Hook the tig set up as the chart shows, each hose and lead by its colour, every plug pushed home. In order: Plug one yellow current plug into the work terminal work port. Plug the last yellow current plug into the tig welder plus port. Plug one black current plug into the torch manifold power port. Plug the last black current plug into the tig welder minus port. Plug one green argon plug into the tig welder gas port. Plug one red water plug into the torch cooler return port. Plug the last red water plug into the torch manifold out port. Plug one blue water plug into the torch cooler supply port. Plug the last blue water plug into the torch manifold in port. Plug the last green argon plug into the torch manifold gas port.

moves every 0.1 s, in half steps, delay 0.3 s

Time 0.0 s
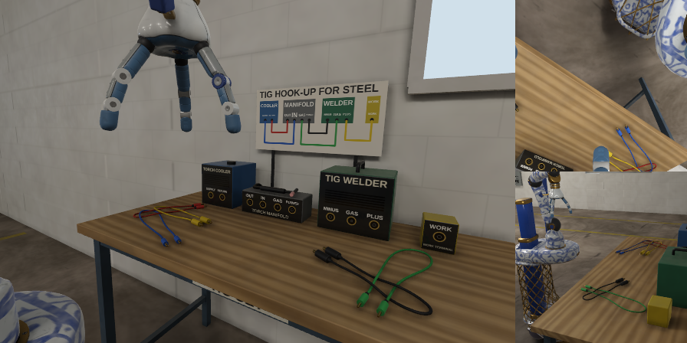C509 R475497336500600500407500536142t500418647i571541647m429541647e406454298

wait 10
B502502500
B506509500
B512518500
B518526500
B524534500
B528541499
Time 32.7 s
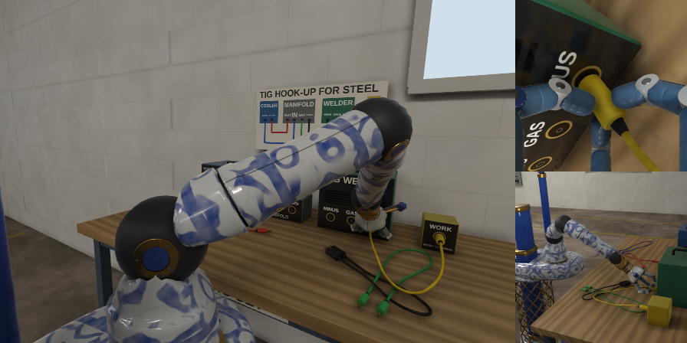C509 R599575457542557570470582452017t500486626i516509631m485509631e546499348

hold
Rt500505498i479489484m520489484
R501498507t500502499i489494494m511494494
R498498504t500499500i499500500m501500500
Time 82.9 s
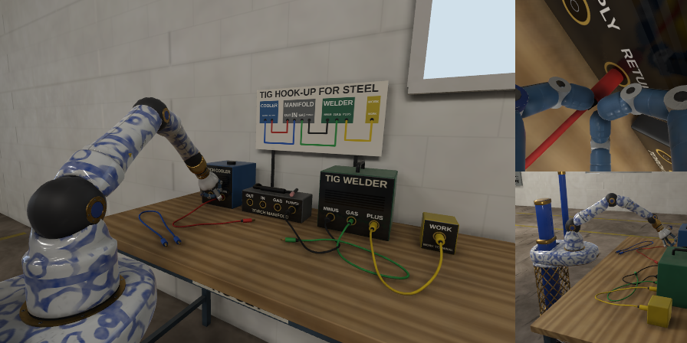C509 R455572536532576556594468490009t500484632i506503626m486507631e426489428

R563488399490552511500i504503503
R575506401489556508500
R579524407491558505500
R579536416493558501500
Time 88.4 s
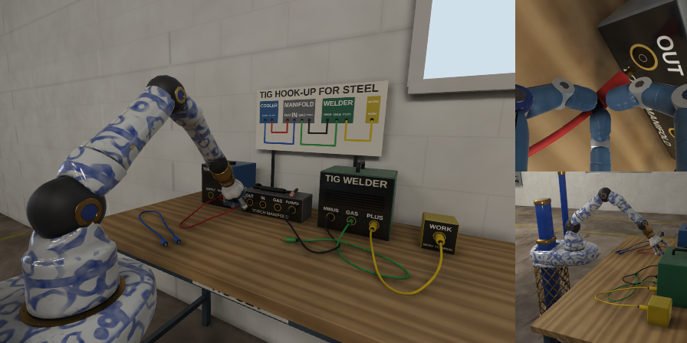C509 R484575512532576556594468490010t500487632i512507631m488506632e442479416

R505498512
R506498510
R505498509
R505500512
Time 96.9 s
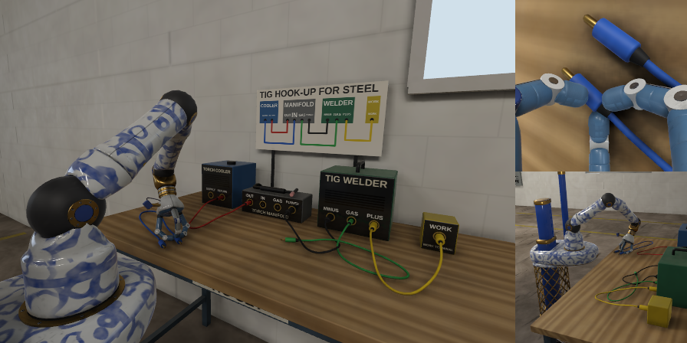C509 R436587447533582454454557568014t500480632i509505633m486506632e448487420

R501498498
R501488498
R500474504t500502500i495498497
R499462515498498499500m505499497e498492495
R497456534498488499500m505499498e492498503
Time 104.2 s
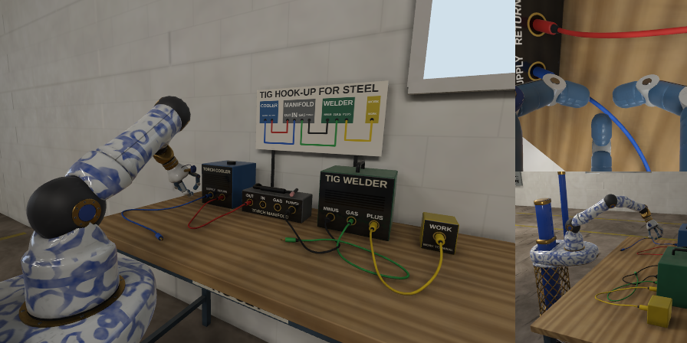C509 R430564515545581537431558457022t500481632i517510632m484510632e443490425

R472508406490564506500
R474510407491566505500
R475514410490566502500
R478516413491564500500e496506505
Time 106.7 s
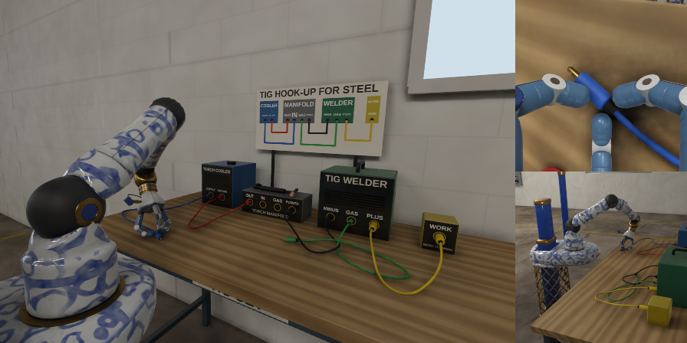C509 R419586453536582456448557564022t500481632i517510632m484510632e438491427

Rt500501501
Rt500500501i498501501m502501501
Ri496500501m504500501
Ri496499501m504499501
Ri495499500m505499500
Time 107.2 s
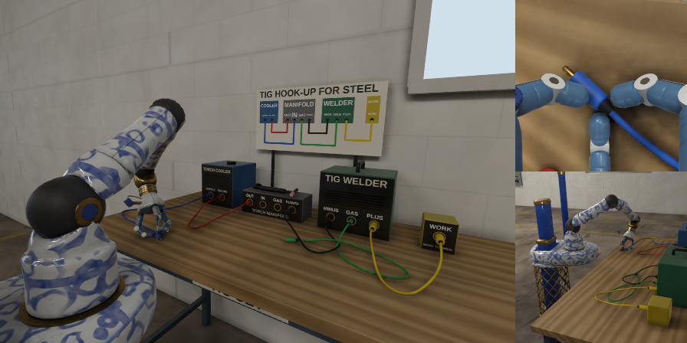C509 R418587453536582457448557564021t500480632i516508632m484508632e438491427

Ri495499500m505499500
Ri495499500m505499500
Ri495499500m501501500
Rt500501500i499501499m501501499
Rt500503499i497499497m504499497
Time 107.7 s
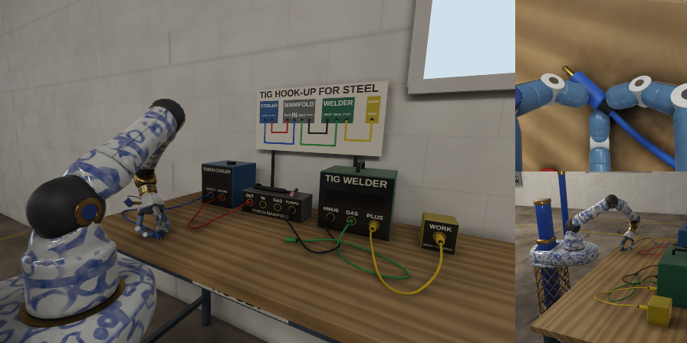C509 R418587453536582456448557564016t500480632i512506632m488506632e438491427

Rt500504499i496499497m506499497
hold
hold
R503498499
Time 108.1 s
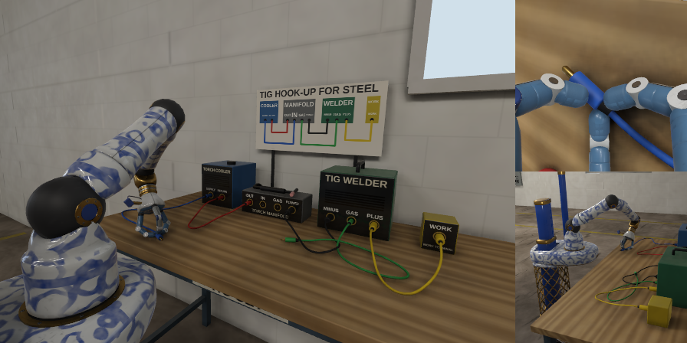C509 R418587453536582456448557564014t500480632i511505632m488505632e438491427

R504488500
R510472503t500502499i495498497m505498497
R517460506500498500500
R534454517498486499500
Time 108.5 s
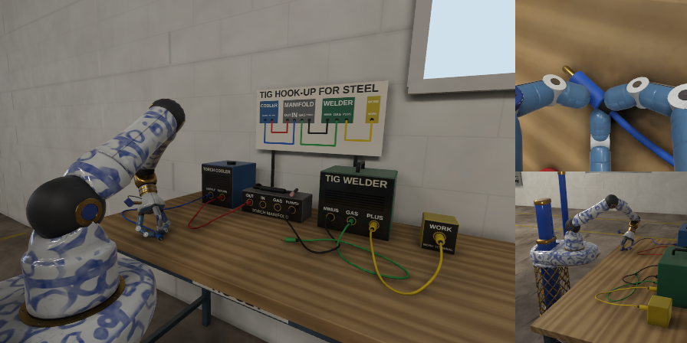C509 R419587453536582456448557564013t500482632i511505632m489506632e438491427

R549452526498472499500
R560458532499454497500e515478478
R566466533499440497500
R572476535499434497500
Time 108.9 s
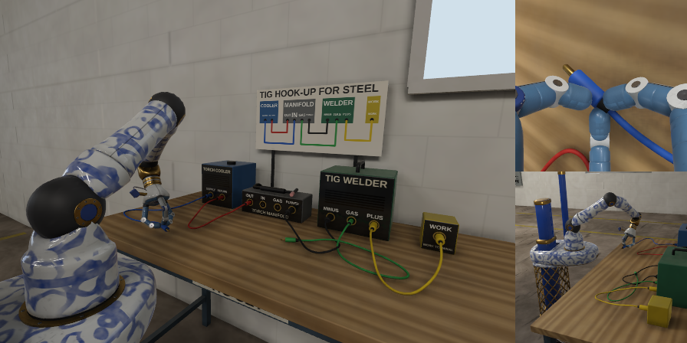C509 R424578456539582458444557560011t500483631i511505632m489505632e439487424

R577480538499432497500
R584484541500432496500
R587488545502432496500
R591492547502432496500e543478454
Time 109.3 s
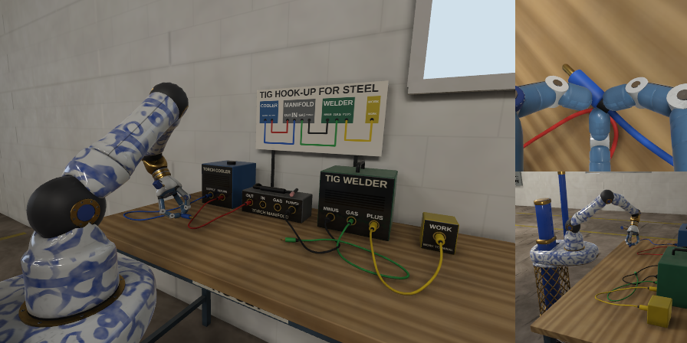C509 R439572463554581477425559531011t500483631i511505632m489505632e443482419

R594494548502432496500e549484450
R594498548502432496500
R592502549504432497500
R590504549505430498500
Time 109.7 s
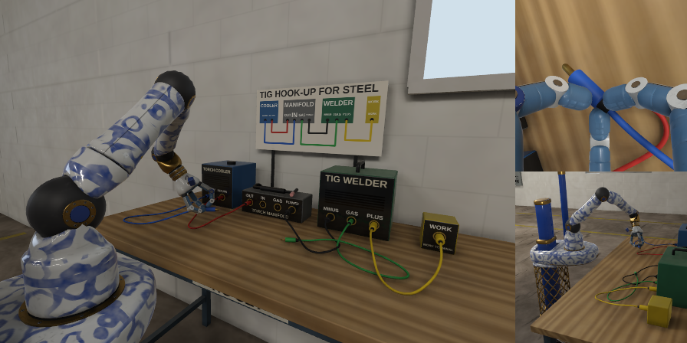C509 R458569474561579505421561493011t500483631i511505632m489505632e450477410

R586508547505430498500
R582510547505432498500e562516455
R578512549504434500500m505500497e566530461
R575516552504446500500e562542477
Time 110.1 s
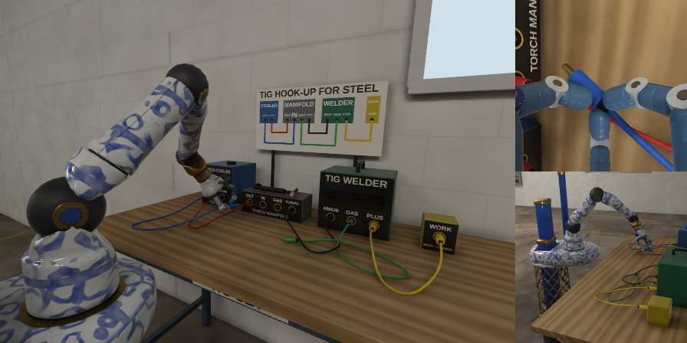C509 R477570486553578534435563457011t500483631i511505632m489505632e460475400

R568518551506462501500e554552495
R552520548504480500500t500502500i495498497m506498497
R535520537
R514512520503498499500
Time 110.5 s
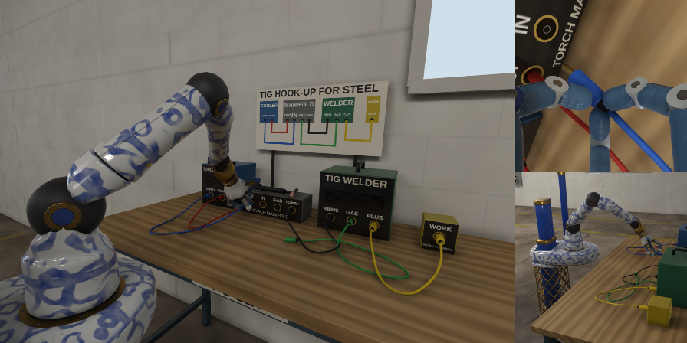C509 R493573497535577553458563435011t500483631i511505632m489505632e473481394

R504506506i494498497m506498497
hold
R500500500t500501500
hold
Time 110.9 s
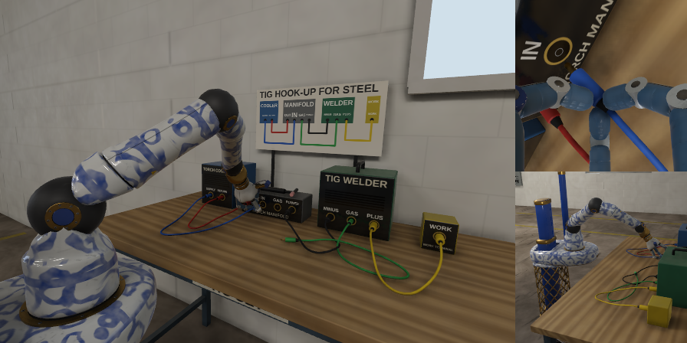C509 R499576503532577556462564433010t500484631i511504632m489505632e478489397

R505498504
R507500508t500501500
R507500508
R505500507
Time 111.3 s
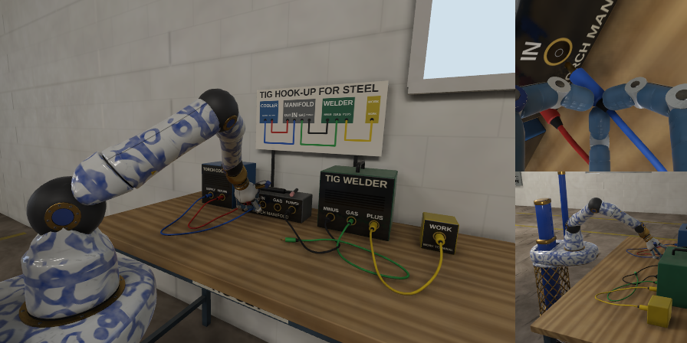C509 R499576503532576556462565434010t500485631i511504633m489504633e478489397

R506498510i493498497
R507500512
R509498513500498500500
R508498511t500502500m507498496
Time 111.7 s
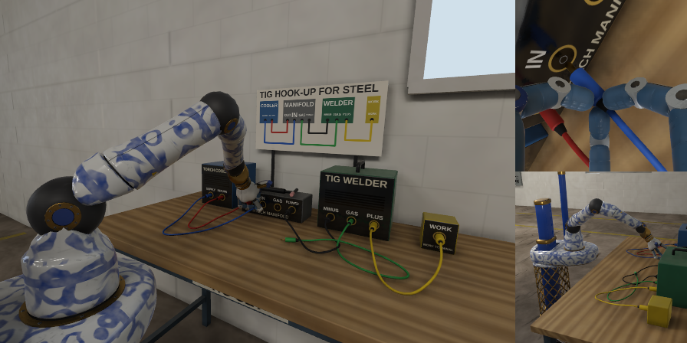C509 R500576505532576556462565434009t500485631i510504633m489504633e478490397

R505498507499498502500t500501500
Rt500501500
Rt500501500m508497496
hold
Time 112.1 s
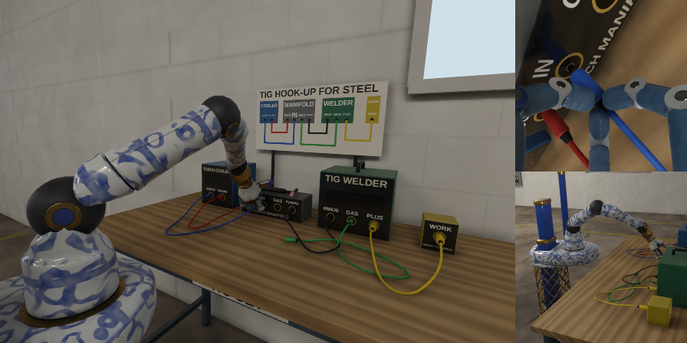C509 R502576507531577556463564433009t500486631i510505633m489505633e479492399

Rt500502500i492496495m509496495
R504500506t500505497i488493491m513494491
R506498510501498498500t500507496i484491488m517492488
R507500512t500507496m517492487
R508500515503498499500
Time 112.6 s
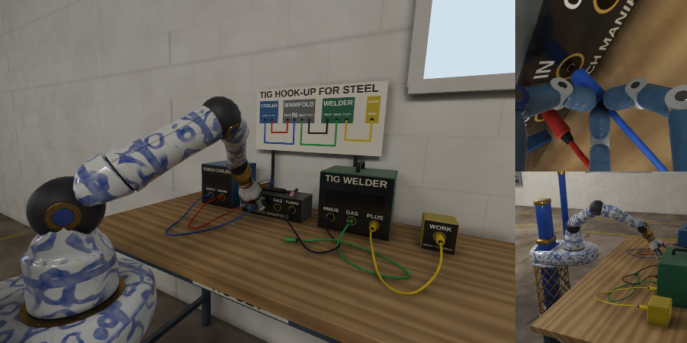C509 R502576507531577556463564433008t500487631i510505634m489505634e479493399

R511498519t500503499m517493487
R512500521i483492487
hold
R508498515m518491487
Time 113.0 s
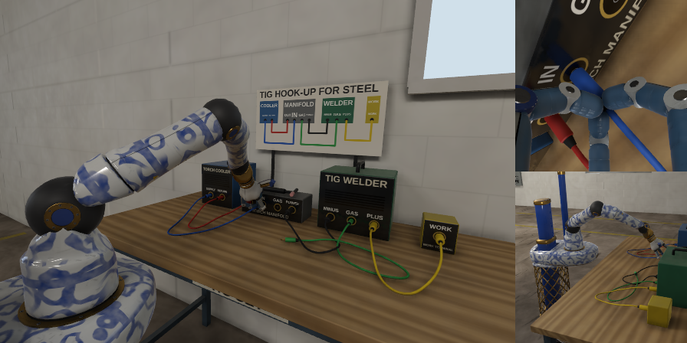C509 R503576509530576557464564433003t500493627i510504633m490504634e480494399

Rt500501500m518491487
hold
R507500512i483491488
R503500508t500497501i489494491m511494491
R501500503t500488505i500501497m499501497
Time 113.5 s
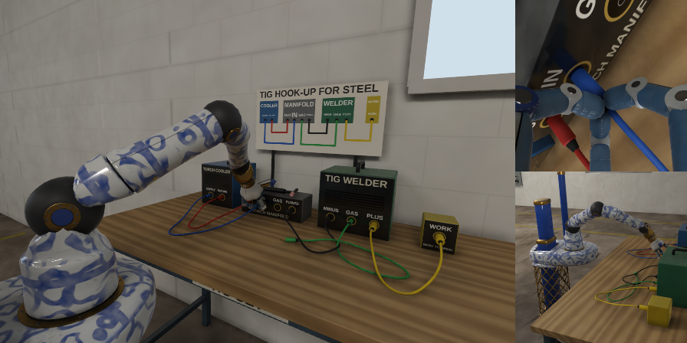C509 R503576509530577557464564433003t500494627i510505633m490505634e480495400

R499496502t500483506i509506499m491506499
R500492500t500483506i511507500m489508499
R496484494t500490502i511507500m490507500
R494472486i505503500m495503500
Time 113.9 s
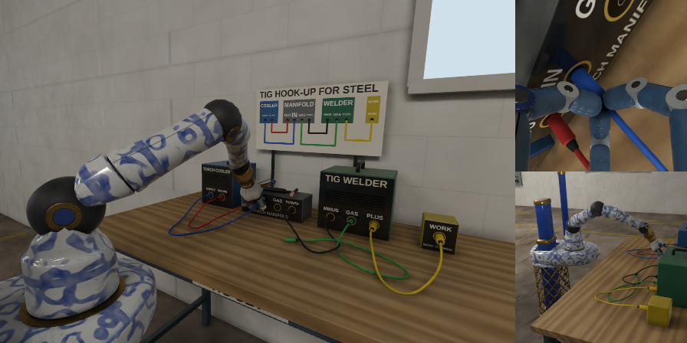C509 R503576509530576557464565433007t500489629i511506633m489505633e480494400

R485448472t500500499i501501500m499501500e493464468
R476430459e487446454
R467424444t500501500e477434442
R462432437e470432439
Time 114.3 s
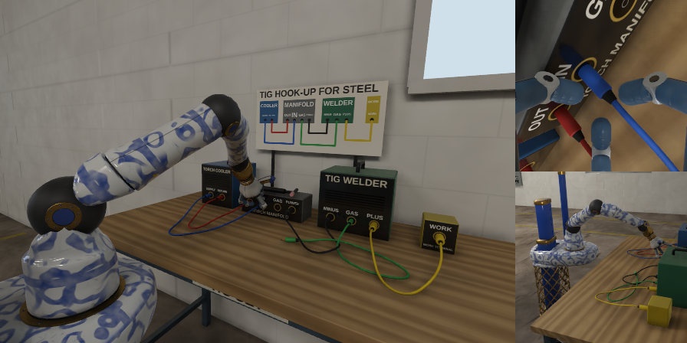C509 R502571508530576557464565433033t500476633i521512632m479512632e479492398

R467454444e474448449
R477474460
R490492480
R496498494
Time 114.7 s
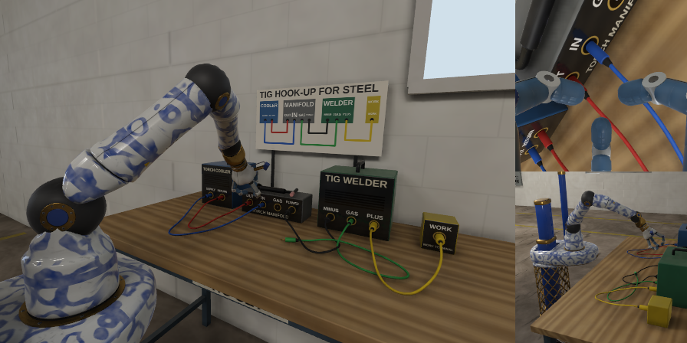C509 R496556496531576558464565433031t500476633i521512632m480512632e474479386

hold
hold
hold
B499495500
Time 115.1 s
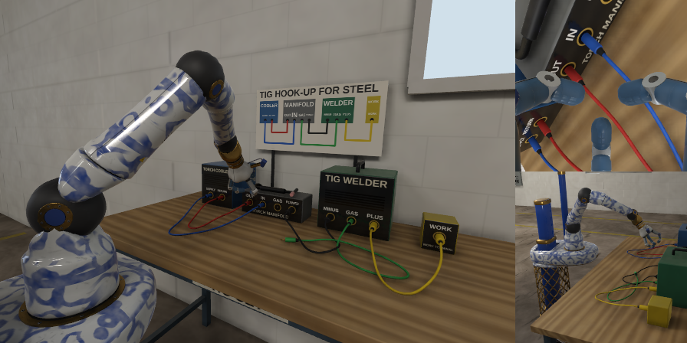C509 R493555492530576557464565433031t500477633i521512632m480512632e472474382

B498485500
B496473500
B495464500
B494458500
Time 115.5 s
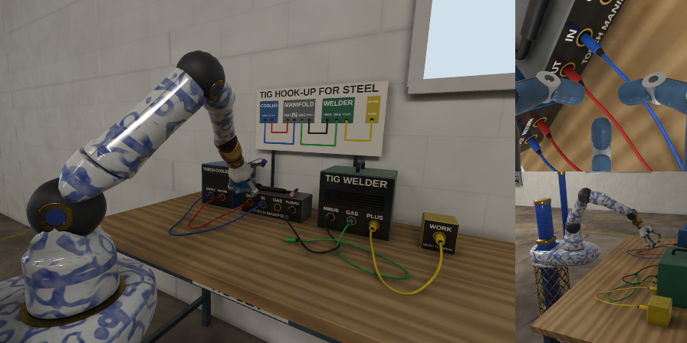C509 R494555492531576557464565433031t500477633i521512632m480512632e472474381

B494454500
B493452500
B494454500
B494460500
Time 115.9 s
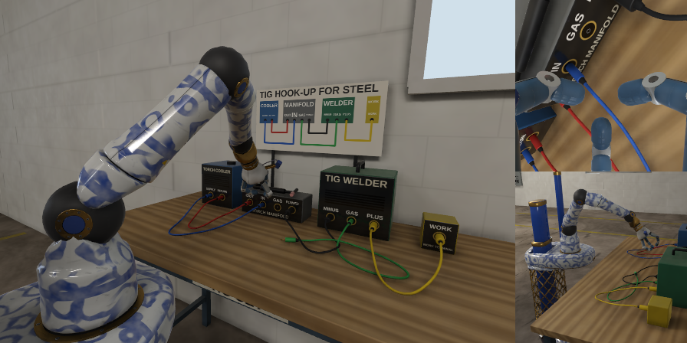C509 R508555484530576557464565433031t500477633i521512632m480512632e485474374

B495468500
B497477500
B499488500
hold
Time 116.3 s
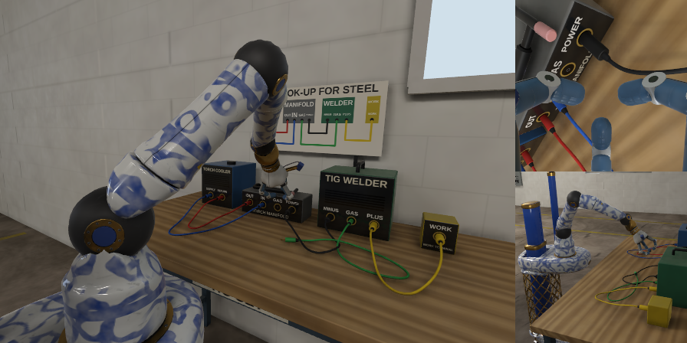C509 R524555475530576557464565433031t500477633i521512632m480512632e501474365

hold
hold
hold
hold
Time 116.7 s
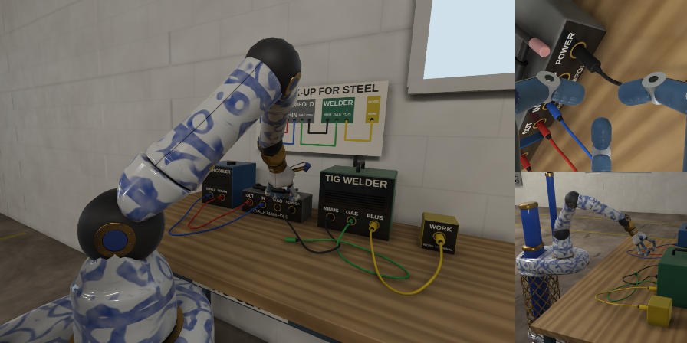C509 R528555473530576557464565433031t500477633i521512632m480512632e507474362

R499500493496508505500
R497502487493516510500
R498502486490526515500
R498504486486534520500
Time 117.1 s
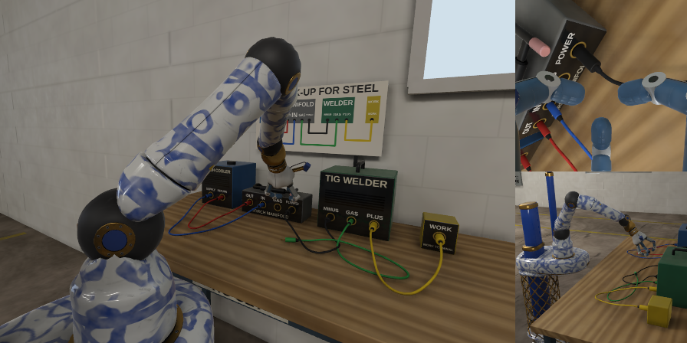C509 R528555472530576557463564433031t500477633i521512632m480512632e507474362

R498506486481540526500
R498508486477544529500
R500510482476548531500
R501512480477548529500
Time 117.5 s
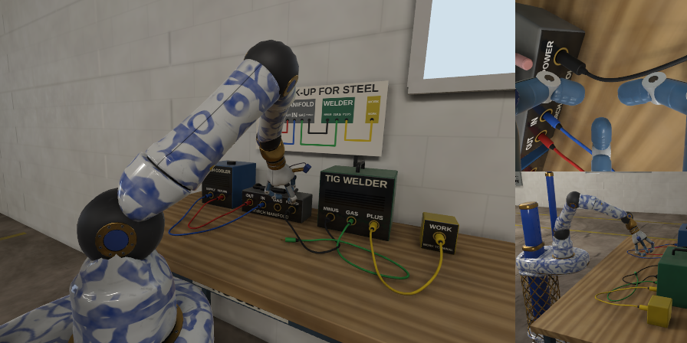C509 R528556469531584544443553438031t500477633i521512632m480512632e506474364

R499512479477548529500
R499514479474548530500
R500516478474548530500e514544540
R503518477475550528500e515548537
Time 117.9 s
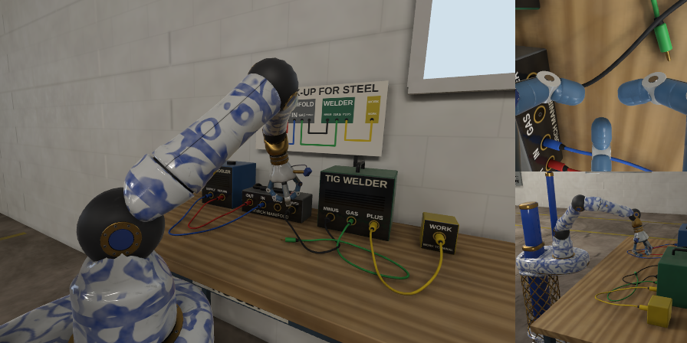C509 R527558464522595520415529456031t500477633i520512632m480512632e507479371

R503518477477550529500
R500520478477548529500
R501522476477548529500
R500522478477548529500
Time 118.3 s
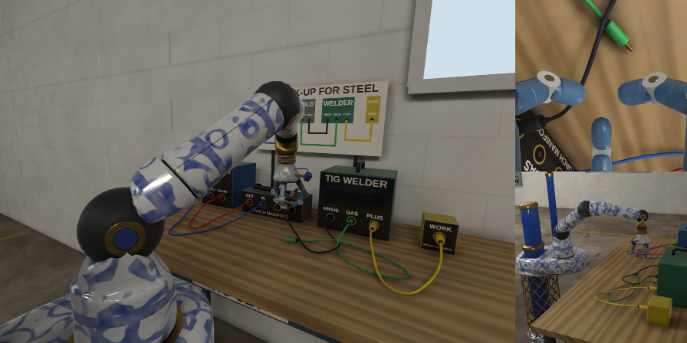C509 R527562459504600498401504487031t500477633i520512632m480512632e510488379

R500524478477548529500
R498526477477548529500
R497526479475548528500
R498528481477548529500
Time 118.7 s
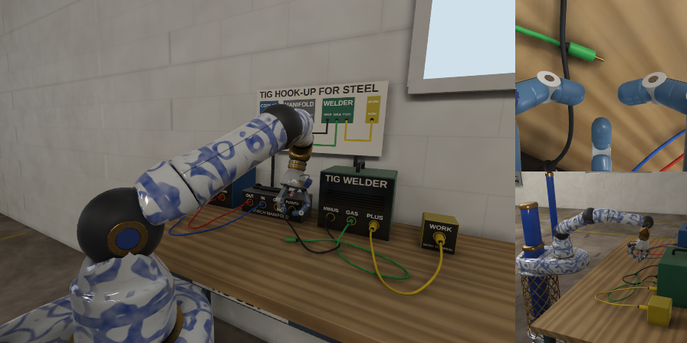C509 R526566453480597485404483523031t500477633i520512632m480512632e512498385

R495532482479544525500
R494534481483536521500
R490536488489522513500
R490536493496510505500
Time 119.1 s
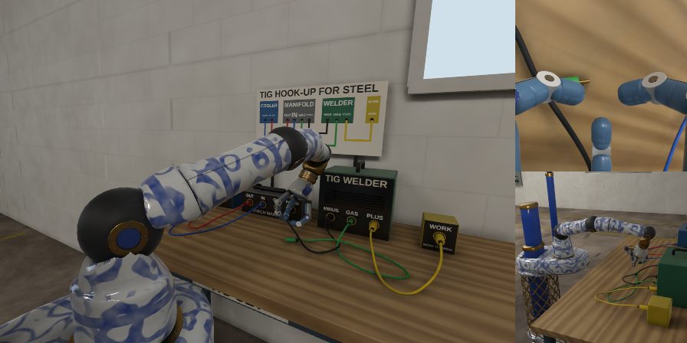C509 R525572449455587481423473558031t500477633i520512632m480512632e516509389

R493524496
hold
R501500498500500500500
hold
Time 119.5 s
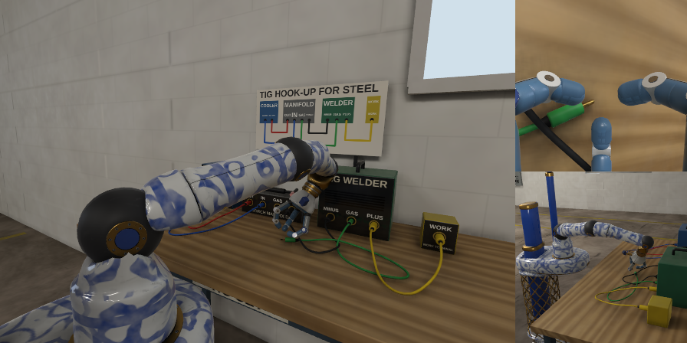C509 R523579447446582482435472570031t500477633i520512632m480512632e519514387

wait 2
R503510513500498500500
R507522521
R506530519500498500500
R503528508
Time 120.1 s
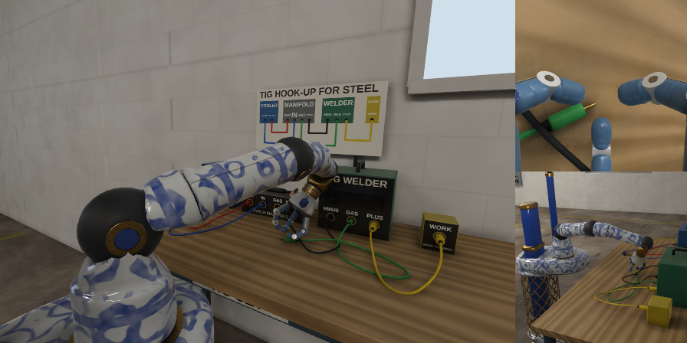C509 R523579447446582482435472570031t500477633i520512632m480512632e519514387

R499522502
R500516500500502500500m499500501
R509510500500512500500
R518504500500524500500
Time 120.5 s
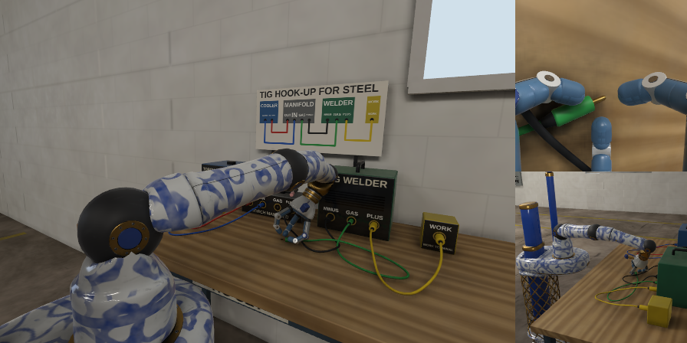C509 R524584450446582482434471569031t500477633i520512632m480512632e517521392

R526504497500536500500m500499500
R531504495500540500500t500498501m500498500
R531506495499538502500t500497501
R526506497499534502500m499497500e523498462
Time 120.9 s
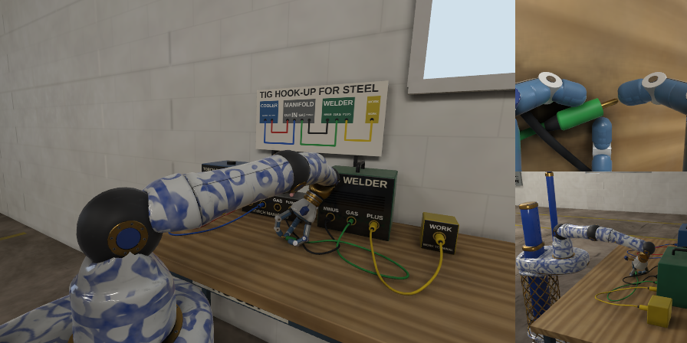C509 R525586450445582487440472575031t500478632i520512632m480513633e519521390

R517506497500522500500t500496502
Rm498496500
Rt500495502
Rt500495502
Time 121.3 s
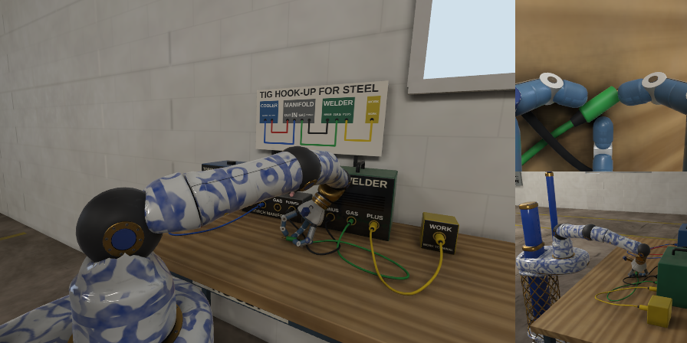C509 R530586451443582501461472588029t500479631i520512632m481513633e523519383

R505506498t500495502
R511506496t500495502
R515506496t500501502i498499500m501497500
Rt500505501i496498500m504497500
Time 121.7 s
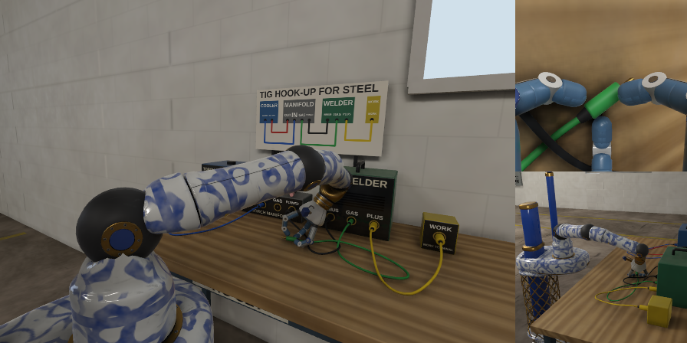C509 R531586451444583503464472589030t500478632i520512632m481512633e524518381

hold
Rt500505500i496497500m504497500
R502506501t500504500i496497500m504496500
Rt500504500i496497500
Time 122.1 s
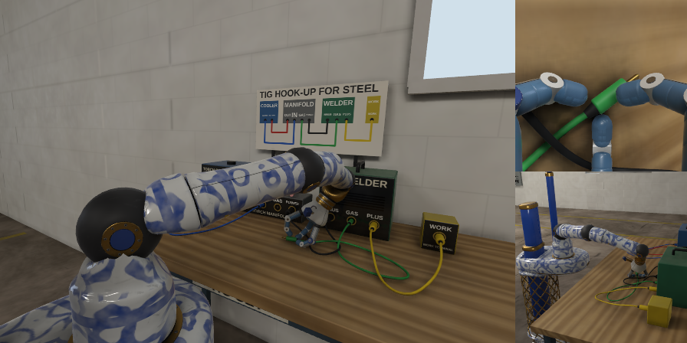C509 R533586450444583503464472589025t500480633i518511633m483511633e524520382

Rt500504500i499500500m501497500
Rt500504500i500501500m499499500
Rt500505500i501501500
Rt500505500
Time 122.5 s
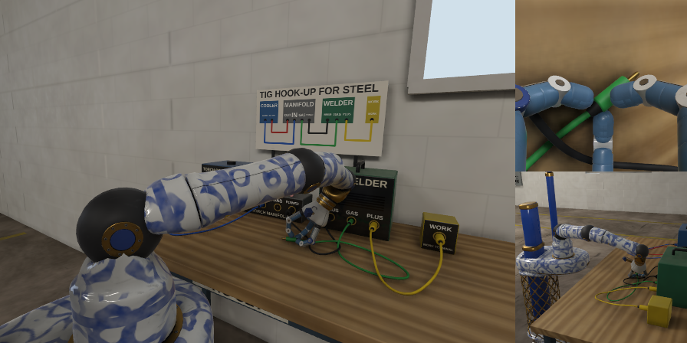C509 R533587450444583503464472589016t500485633i515508633m488509633e524520382

Rt500505500
Rt500501499i498499500m501497499
Rt500503497i495497497m504494497
Ri494496497m505494497
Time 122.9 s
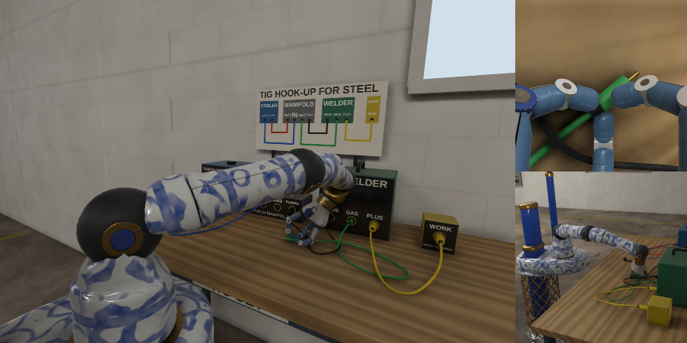C509 R533587450443582503464472589014t500490633i515509632m488510633e524520382

hold
hold
R493498501
R484492501
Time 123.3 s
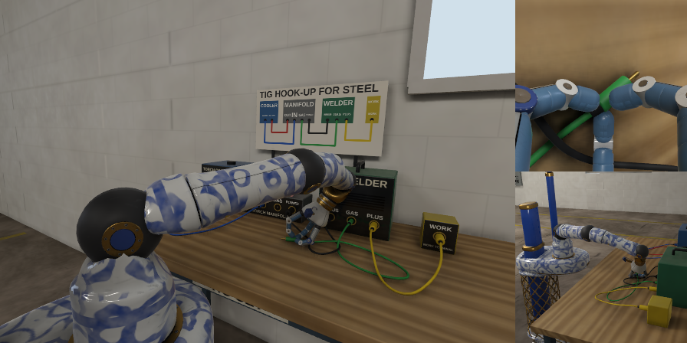C509 R533587450443582503464471589012t500490633i513508631m488510633e524520382

R476482504
R468472507i499500501
R455462516499506502500t500503498i500500501m503496497
R444456524499514502500t500504498m504496497
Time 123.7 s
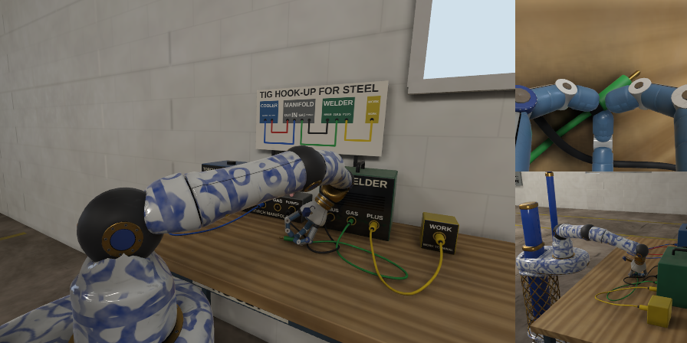C509 R531586450443582503464472589009t500489633i511506630m488509633e524519381

R448460528501532503500m504497497
R458468531501550503500i499500500
R468476529501562503500t500505497m505496497
R473482527501564503500i498499500
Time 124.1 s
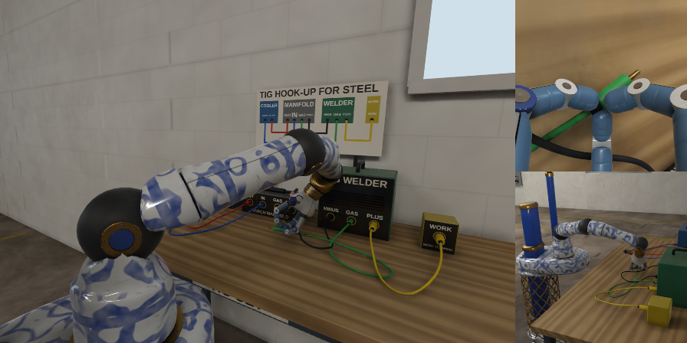C509 R521578454443582507471472591009t500489634i511506630m488508633e523510379

R480486528503564504500
R482488531503564504500
R484490532503562504500m506496496
R486492533504562502500
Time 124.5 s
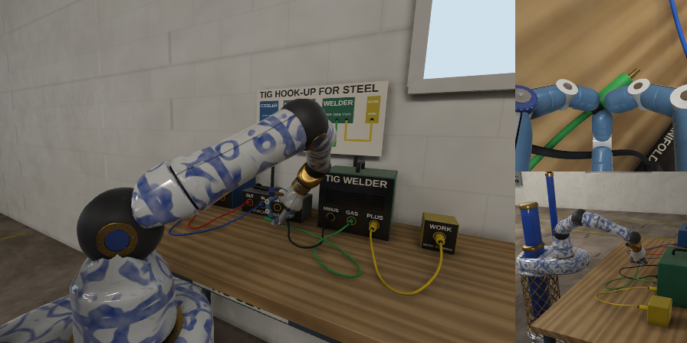C509 R515574461451581531512471595008t500490634i510506630m488508633e521497370

R487496536502564501500
R489498537502564501500
R490500538503564499500
R495502538503564499500
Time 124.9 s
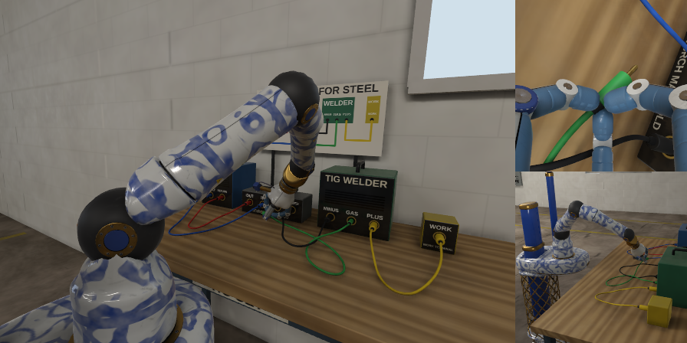C509 R511572469468580551553470579008t500490634i510506630m489508634e516486366

R497504538501564498500
R499506539502564496500
R499506538502564496500
R504506538502564496500
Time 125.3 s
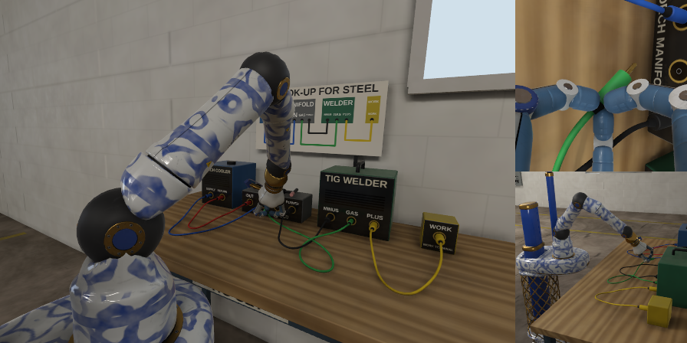C509 R510572477493579562583470547008t500490634i510506630m489509634e503476373

R510506543503556495500
R512506548503546495500
R513508546502528496500
R514510540500512496500t500505497m504494495
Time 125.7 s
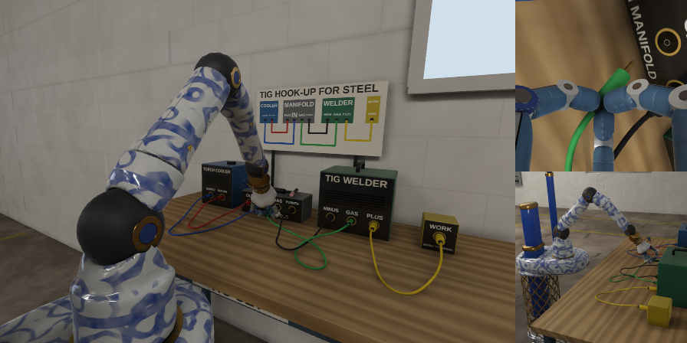C509 R511574485520578559595470507008t500490633i510506630m489509634e479473388

R511508523t500504497m504494496
R503504508t500504498m503494496
hold
hold
